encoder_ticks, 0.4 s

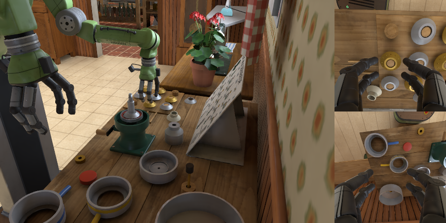R joints 12 24 -28 132 109 164 2, 475 -267 272, 18 1 -98, -6 100 0, 72, tips 18 -44 147, 18 44 147, -18 44 147, -18 -44 147. L joints 22 -15 30 69 32 -102 -72, 394 321 51, 0 0 -100, -15 99 0, 52, tips 18 34 146, 18 -34 146, -18 -33 146, -18 34 146. Torso joints 846. Base. Camera 924 -623 574, -37 79 -48, 90 43 1
2182,2321,1735,3546,3283,3918,2068,72,18,-44,147,18,44,147,-18,44,147,-18,-44,147,2295,1878,2392,2835,2408,893,1232,52,18,34,146,18,-34,146,-18,-33,146,-18,34,146,846,0,0,2048

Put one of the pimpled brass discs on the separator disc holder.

2182,2321,1735,3545,3283,3917,2068,72,18,-44,147,18,44,147,-18,44,147,-18,-44,147,2292,1909,2356,2795,2380,946,1212,52,18,34,146,18,-34,146,-18,-34,146,-18,34,146,846,0,0,2048
